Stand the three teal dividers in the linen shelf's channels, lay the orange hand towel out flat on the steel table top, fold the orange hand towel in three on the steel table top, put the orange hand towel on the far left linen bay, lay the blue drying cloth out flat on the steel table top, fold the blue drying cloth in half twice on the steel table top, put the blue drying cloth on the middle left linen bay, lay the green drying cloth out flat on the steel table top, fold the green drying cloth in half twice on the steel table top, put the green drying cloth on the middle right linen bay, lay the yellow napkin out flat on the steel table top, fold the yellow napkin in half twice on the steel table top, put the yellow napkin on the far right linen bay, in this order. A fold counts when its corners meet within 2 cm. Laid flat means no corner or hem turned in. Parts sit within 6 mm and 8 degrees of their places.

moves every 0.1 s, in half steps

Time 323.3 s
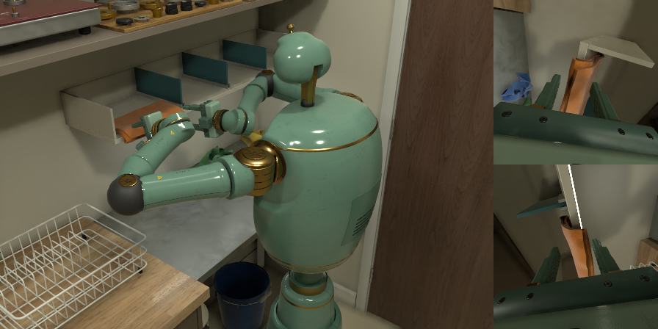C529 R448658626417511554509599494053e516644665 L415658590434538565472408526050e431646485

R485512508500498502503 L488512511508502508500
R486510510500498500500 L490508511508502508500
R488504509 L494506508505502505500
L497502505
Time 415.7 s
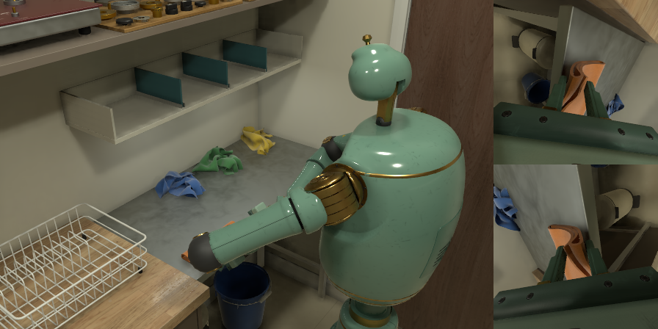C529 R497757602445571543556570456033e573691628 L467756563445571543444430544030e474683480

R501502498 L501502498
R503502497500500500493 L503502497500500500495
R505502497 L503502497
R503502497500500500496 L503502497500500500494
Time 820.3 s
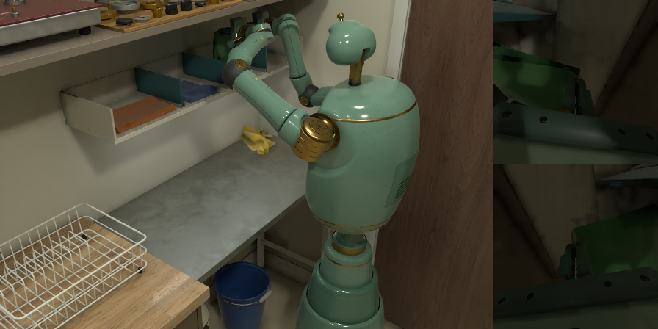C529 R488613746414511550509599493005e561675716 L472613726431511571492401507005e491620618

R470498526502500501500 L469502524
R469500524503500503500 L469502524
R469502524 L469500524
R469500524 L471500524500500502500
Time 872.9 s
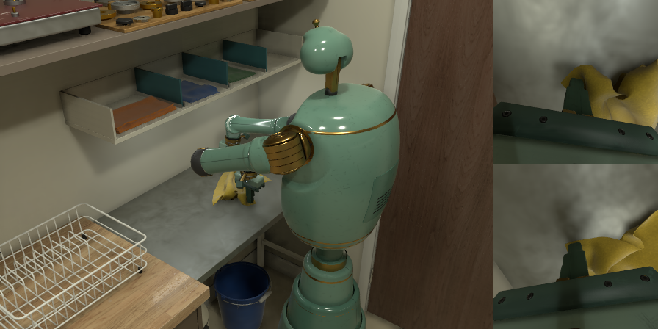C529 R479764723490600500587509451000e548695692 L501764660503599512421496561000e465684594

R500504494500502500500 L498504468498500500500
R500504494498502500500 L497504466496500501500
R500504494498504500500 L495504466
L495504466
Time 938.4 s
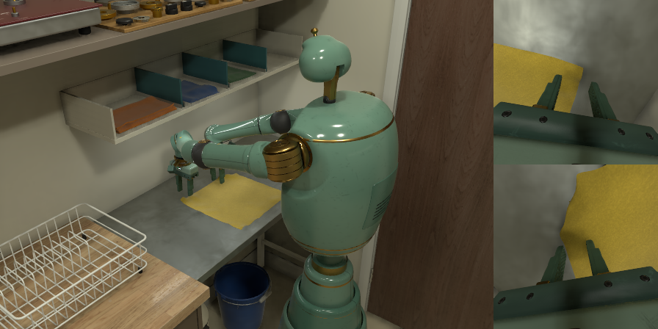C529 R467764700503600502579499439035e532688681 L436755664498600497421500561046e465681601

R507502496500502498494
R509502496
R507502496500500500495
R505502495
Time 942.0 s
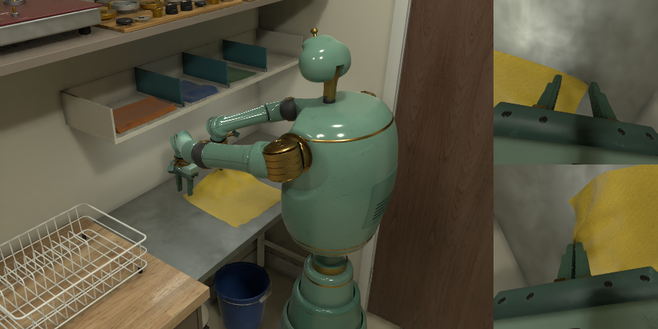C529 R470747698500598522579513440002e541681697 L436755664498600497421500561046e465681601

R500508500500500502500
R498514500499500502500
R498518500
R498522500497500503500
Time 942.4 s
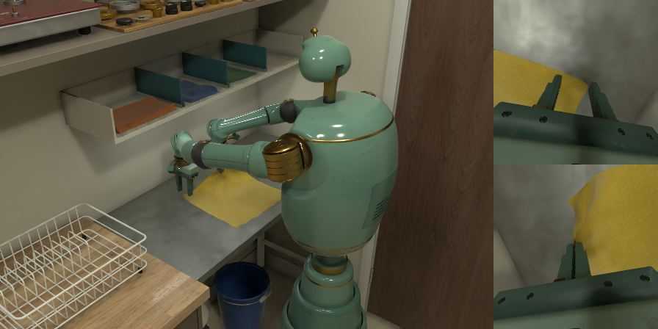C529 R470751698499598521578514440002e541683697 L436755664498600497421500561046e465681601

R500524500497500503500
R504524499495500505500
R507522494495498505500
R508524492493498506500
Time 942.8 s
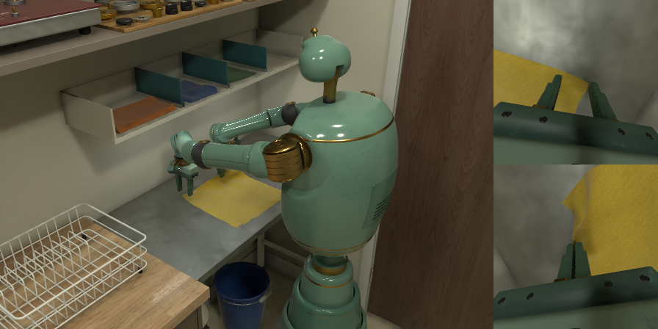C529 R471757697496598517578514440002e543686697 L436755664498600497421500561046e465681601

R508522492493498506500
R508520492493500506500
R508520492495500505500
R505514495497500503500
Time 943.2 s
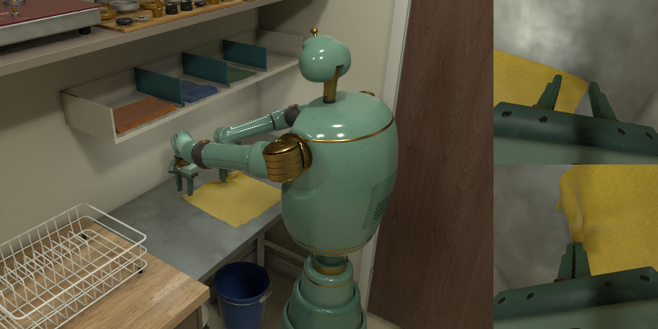C529 R472761696492599513578514439002e546690699 L436755664498600497421500561046e465681601

R503510497497498503500
hold
hold
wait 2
R501498498
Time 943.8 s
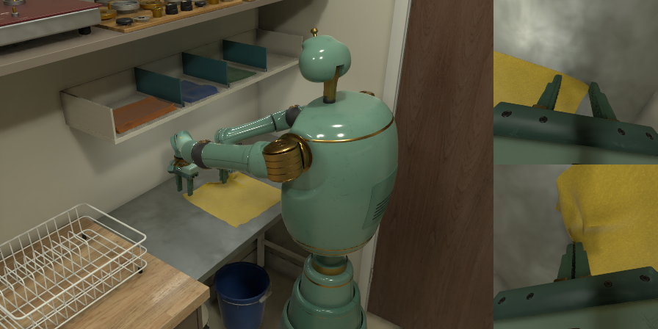C529 R472762696491599511578514440002e547691699 L436755664498600497421500561046e465681601

R503498495
R504500493
R504500491
R506500490
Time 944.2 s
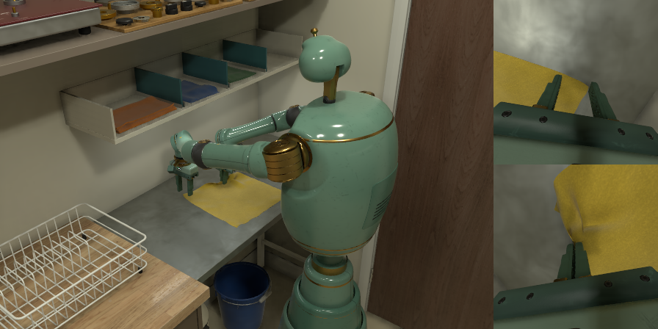C529 R473762694491599512579514440002e547691700 L436755664498600497421500561046e465681601

R508498490
R508498490
R506500490
R504500491
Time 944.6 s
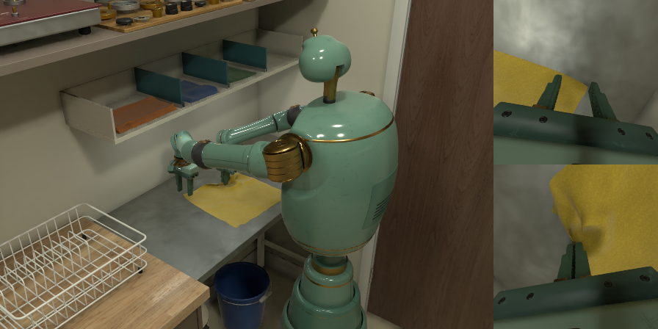C529 R474762693491599512578514440002e548691700 L436755664498600497421500561046e465681601

hold
R501498498
hold
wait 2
R500498500498500499507
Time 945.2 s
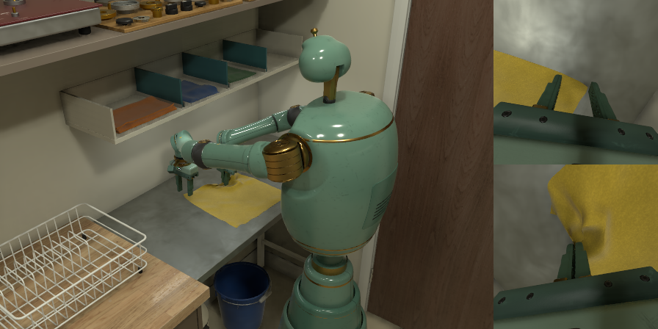C529 R474762692491599512579514440002e548691700 L436755664498600497421500561046e465681601

R500496502497500497515
R499494504497500497500
R499494502497500497509
R500494502497500497500
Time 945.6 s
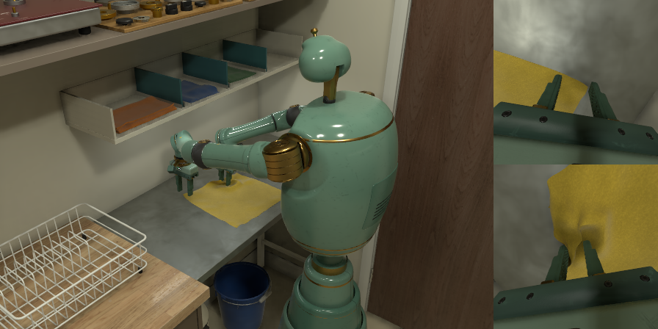C529 R474761692493599509579511439026e547690700 L436755664498600497421500561046e465681601

R501494504497500497500
hold
hold
hold
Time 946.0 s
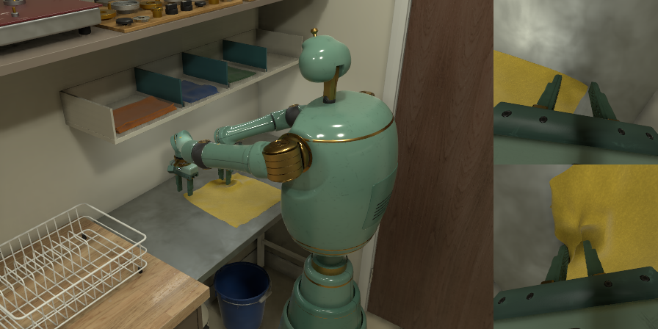C529 R474761693495600508579509439026e547690699 L436755664498600497421500561046e465681601

R502492501500500498500
R503484503
R504476509499502496500
R504474515497500497500
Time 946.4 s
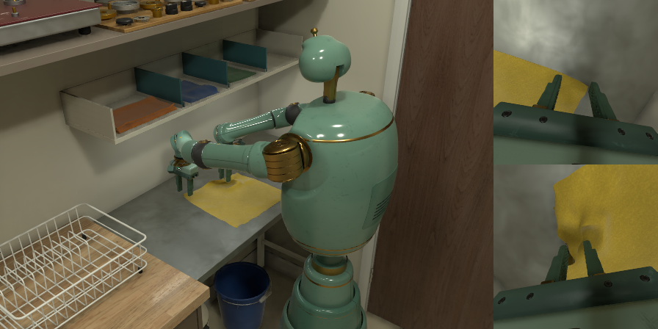C529 R475757694497600507579507439026e547688700 L436755664498600497421500561046e465681601

R507478521497500497500
R511484526497500497500
R512488530497500495500
R513490534
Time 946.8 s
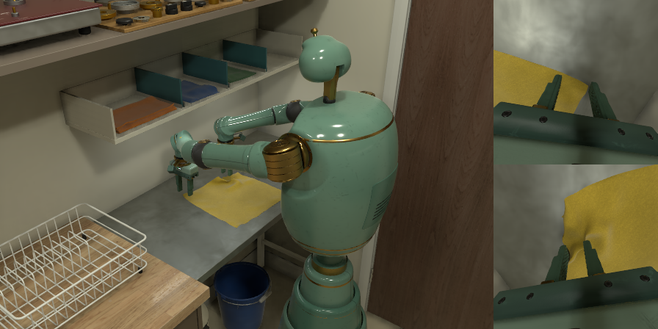C529 R477754700500600504579503439026e548686702 L436755664498600497421500561046e465681601

R515492533497500497500
R515494533
R511498528500500498500
R509500520500500498500
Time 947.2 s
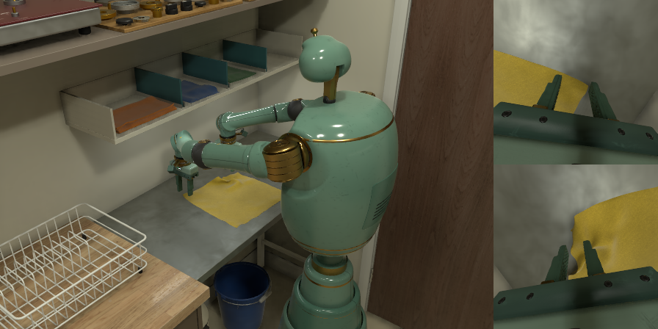C529 R479753707502600503579501439026e550685704 L436755664498600497421500561046e465681601

hold
R502498501
hold
hold
R502502500500504500505
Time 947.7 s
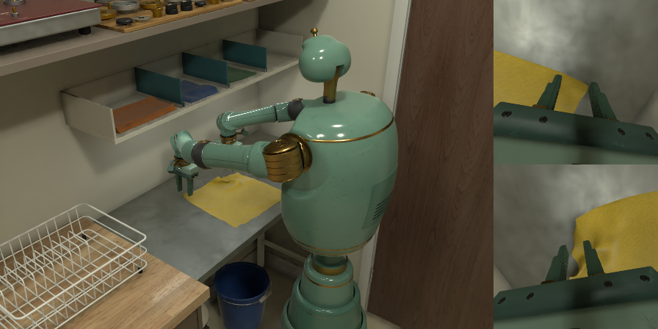C529 R480753708502600503579500439026e550685704 L436755664498600497421500561046e465681601

R505506497500510500507
R507510496498516500500
R510512498498518500506
R511514495498522500500
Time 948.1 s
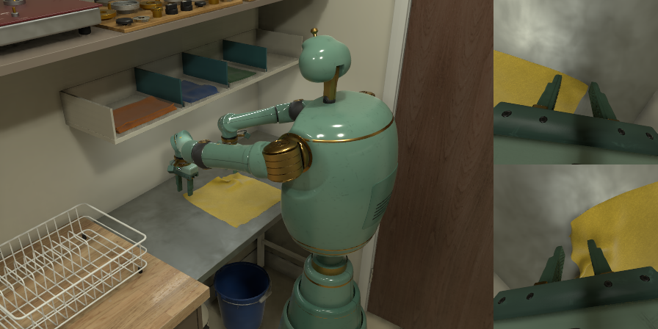C529 R481756708502600502571500429039e551686705 L436755664498600497421500561046e465681601

R513516493500524500505
R513518495500524500500
R512516497498520500500
R508510498498516500500
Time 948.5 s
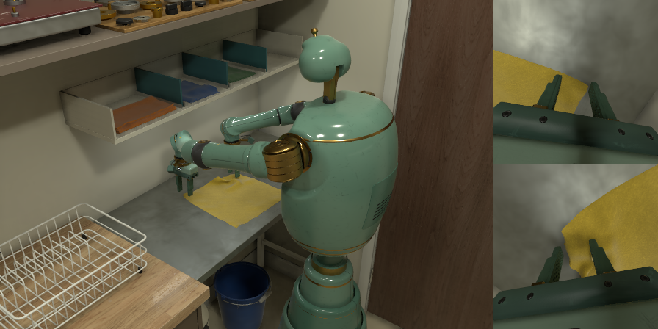C529 R484759707502600500558499419044e553688705 L436755664498600497421500561046e465681601

R505506497500512500500e503496503
R503504497500506500500
R500500500500502500505
R500498500
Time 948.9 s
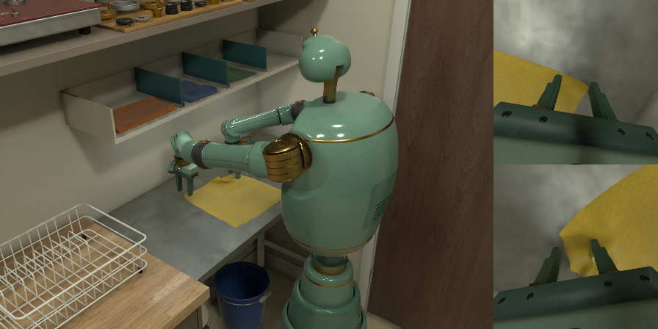C529 R484760706502600500555499416049e553688706 L436755664498600497421500561046e465681601

R500498498500500500497
R502498500
hold
hold
hold
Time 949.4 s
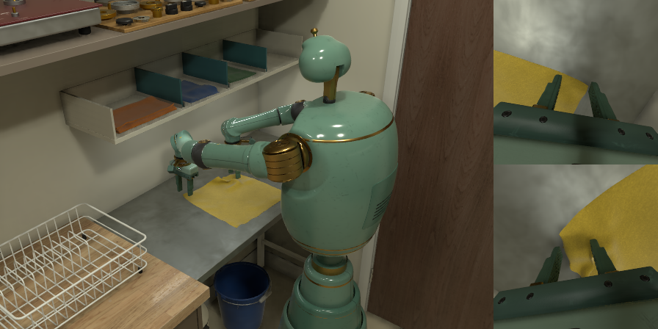C529 R484760706502600500555499416046e553688706 L436755664498600497421500561046e465681601

R500500498
R501502496
R500502494
R503504495
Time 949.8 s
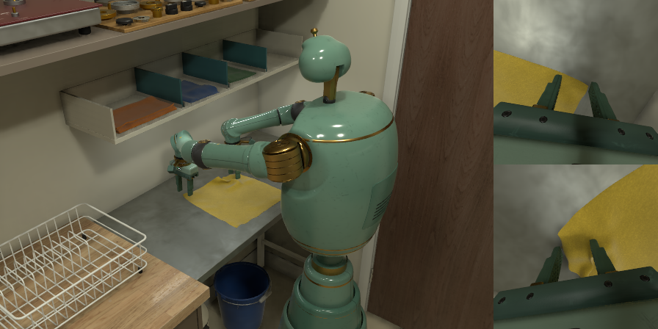C529 R484761706502600500555499416046e553688706 L436755664498600497421500561046e465681601

R503506495
R503508495
R503508495
R503508495
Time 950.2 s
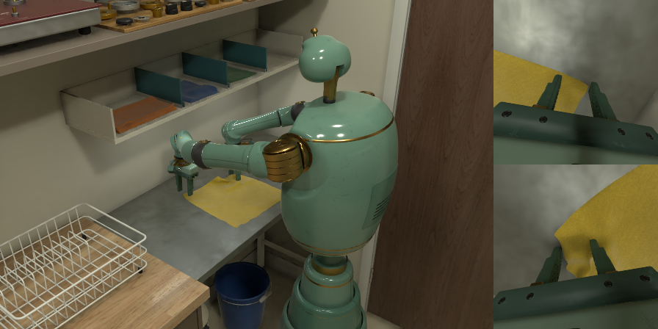C529 R484762705502600500555499416046e553689705 L436755664498600497421500561046e465681601

R501508498
R501508498
R500506500
R500504500
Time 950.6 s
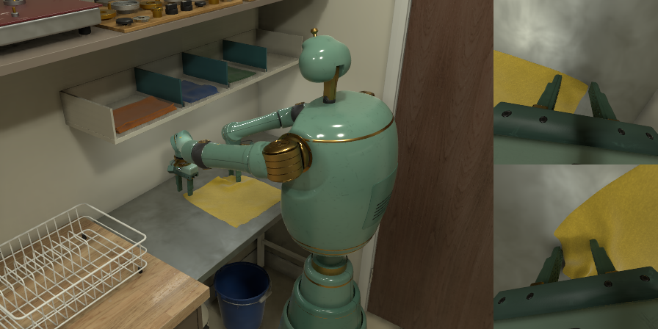C529 R485764705502600500555499416046e553690705 L436755664498600497421500561046e465681601

hold
hold
R500502502500500500504
R499502502498500500509
R499502504
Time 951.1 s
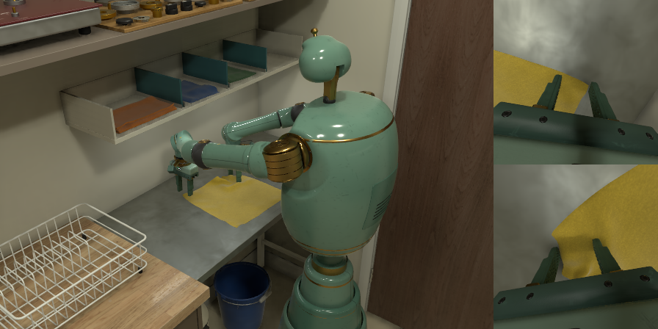C529 R484764705502600500554499416055e553690705 L436755664498600497421500561046e465681601

R499502504500500500505
R500502506
R498502507500498500505
hold
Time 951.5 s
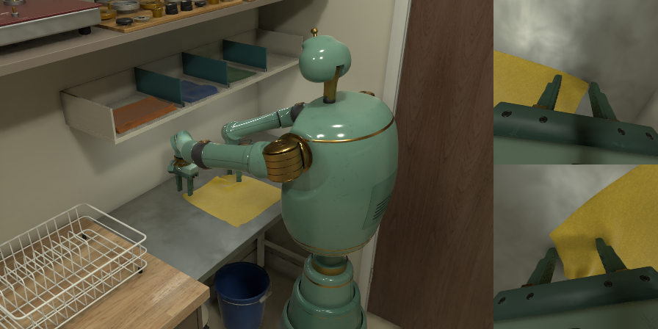C529 R484764706502600501555499416065e553690705 L436755664498600497421500561046e465681601

R499502504500500500505
R499502504
R499500504500500500506
R497502505
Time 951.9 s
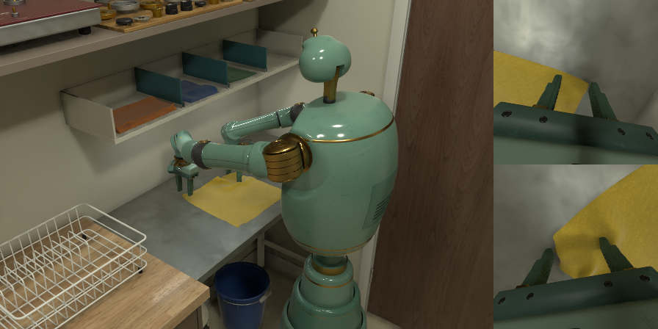C529 R483764707502600501555500416075e552690704 L436755664498600497421500561046e465681601

R497502505
hold
hold
hold
R500502500498500499504
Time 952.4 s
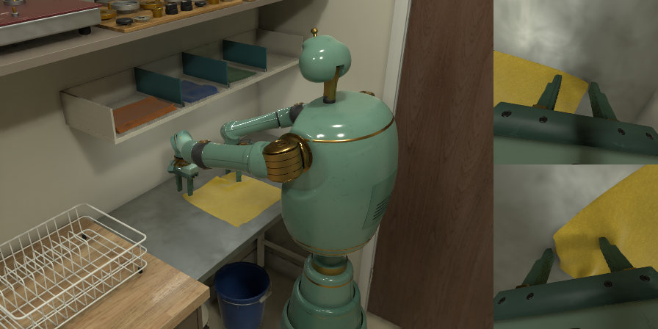C529 R483764708502600501555500416075e552690704 L436755664498600497421500561046e465681601

R499502502498500499508
R499502504500500500500
R499502504500500500504
R499502504
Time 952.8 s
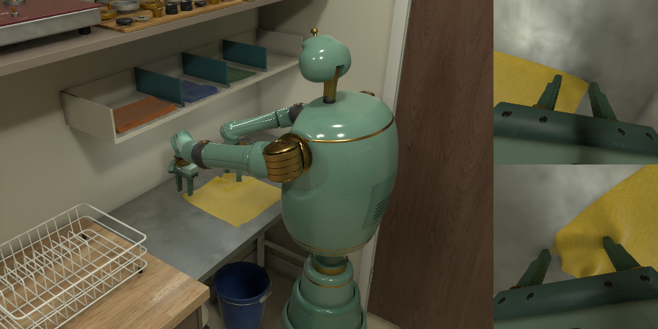C529 R482764708502600500555499416087e551690703 L436755664498600497421500561046e465681601

R497502503500500500504
R497502503
R499502502500500498504
R499502502
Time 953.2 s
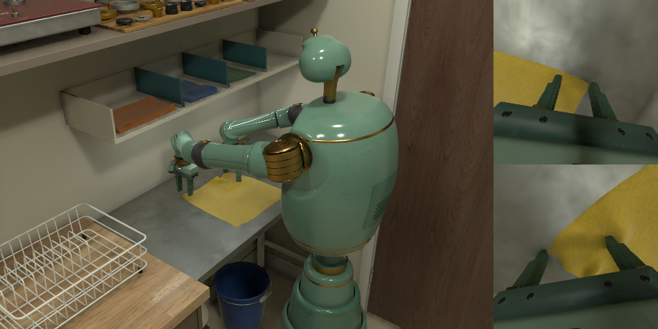C529 R482764709502600501555499416095e550690703 L436755664498600497421500561046e465681601

R499502502
R500502502
hold
hold
L503500505500502502497
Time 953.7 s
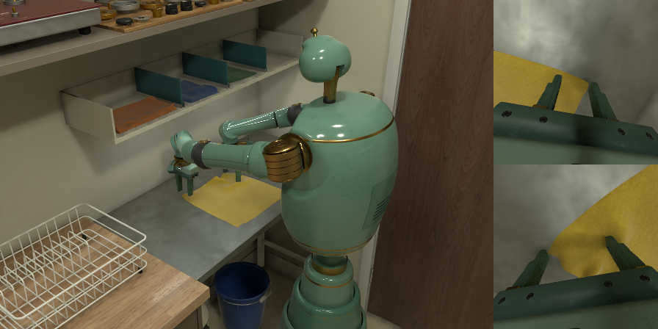C529 R481764710502600501555499416095e550690702 L436755664498600497421500561046e465681601

L507502511500502502489
L508504516503504503500
L512506522505504505491
L512510522505506505500
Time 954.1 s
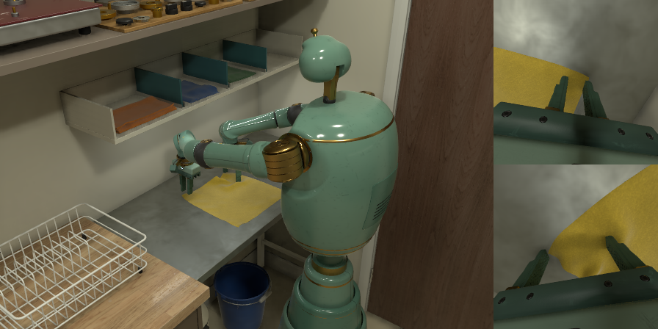C529 R481764710502600501555499416095e550690702 L438756667496600499423498563026e467681603

L511512520503506505493
L508516515504506507500
L504518509506504507500
L501518504
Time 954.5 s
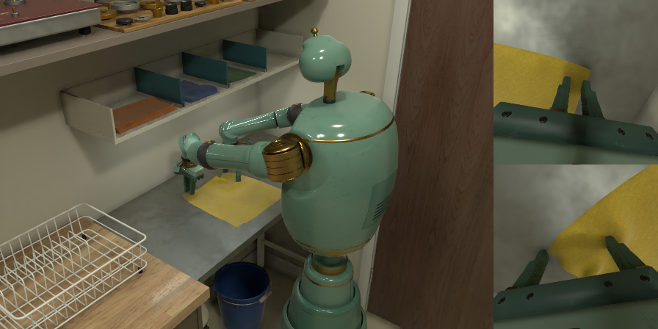C529 R481764710502600501555499416095e550690702 L440760671491600503426491566019e469683604

L500518502502500501497
L500516502
L500514500500500502500
L500506500
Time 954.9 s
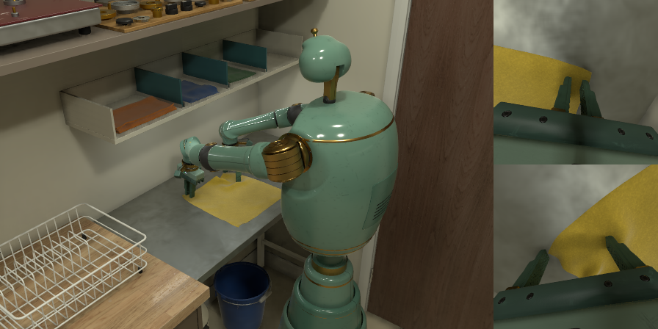C529 R481764710502600501555499416095e550690702 L440763671490599504426490566016e470685605

hold
hold
R502502501498502500500 L500502498
R502502501498502500504 L499502496
R502502501500504500500 L497502495500498500500
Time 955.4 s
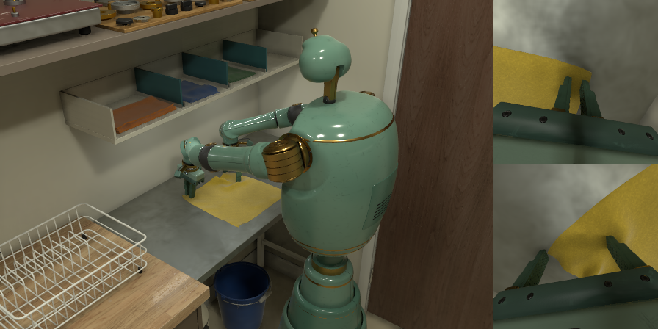C529 R481764710502600500554499416099e550690702 L440763671490599504426490566016e470685605

R502502501500506498497 L494502493
R503502503500508498500 L493502489500498500500
R503502503500508500500 L493502489500496500500
R503502505498508500500 L493502489500496500500
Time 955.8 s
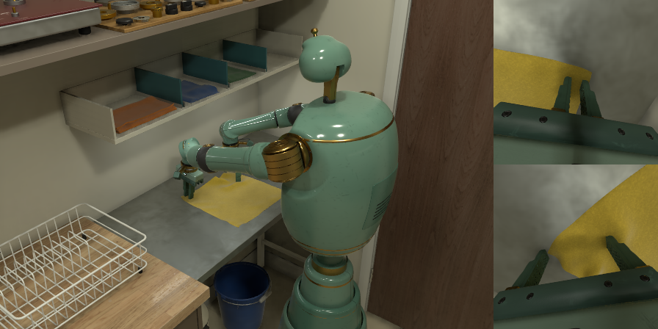C529 R482764711502600501550500413096e550690703 L439763669490599504424490565016e468685603

R503500505498510500504 L491502490500496500500
R503500503500510498500 L491502488
R503500503500510498500 L493502487500496502500
R503500503500510500500 L493502489
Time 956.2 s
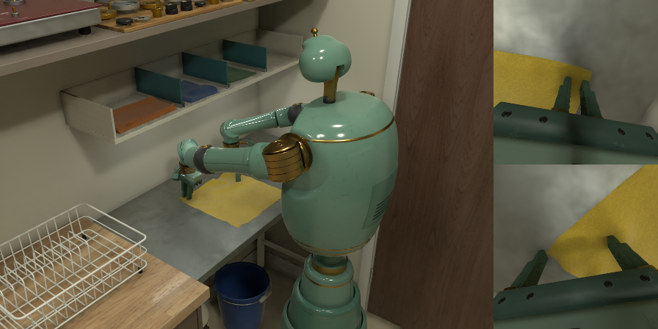C529 R482764712502600500544499410100e550690703 L437763668490599504423490563016e466685601

R505500505500508500500 L496502491498498500500
R503500503500506500500 L496502493
R502500501498504500500 L497502495500498500500e498494499
hold
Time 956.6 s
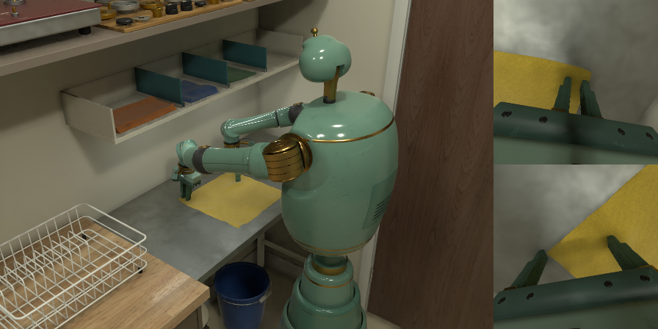C529 R483764713502600500539499408100e551689703 L436763666490599504422490562016e465684600

hold
hold
R500494500 L502496500500500500505
R500488500500500500497 L500490500500500498500
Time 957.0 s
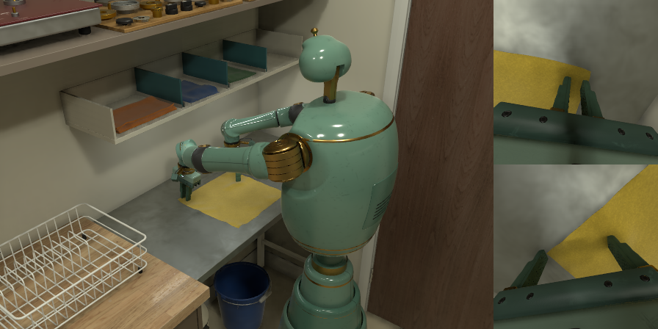C529 R483764713502600500539499408100e551689704 L436763666490599504422490561021e465684600

R500482498500498500503 L500484498498500499500
R501480498500496500489 L499480496498500499506
R500482500502486500500 L499480496497500497500
R497484503502476500478 L500484498497502497505
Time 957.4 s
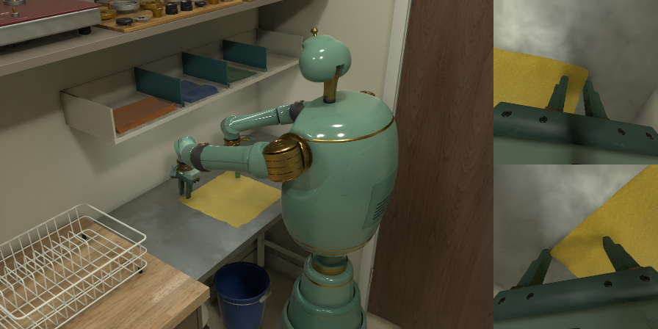C529 R483760713502600500543500410086e552688705 L436760665492600502421492561027e464682600

R495486505502470500500 L501486498497502497500
R496486507502470500487 L501488498497502497506
R494488508502472500500 L501490496497502497500
R494490510502472500490 L501492496497502497505
